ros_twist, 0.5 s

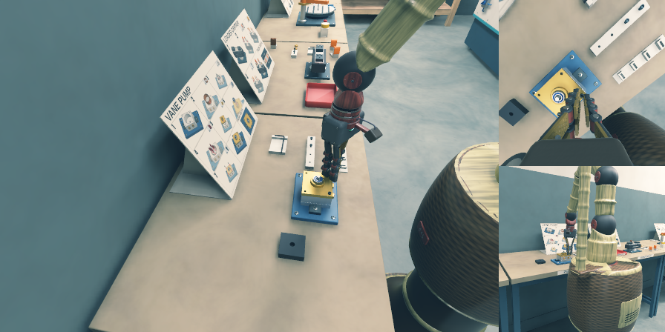R 446 -87 82, 0 0 -100, -70 -71 0, 7. Camera 585 487 613, 11 -73 -67, -99 -11 -4

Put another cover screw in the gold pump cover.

twist: {linear: {x: -0.002, y: 0.000, z: 0.000}, angular: {x: -0.01, y: 0.00, z: -0.04}}
gripper: {position: 0.022}
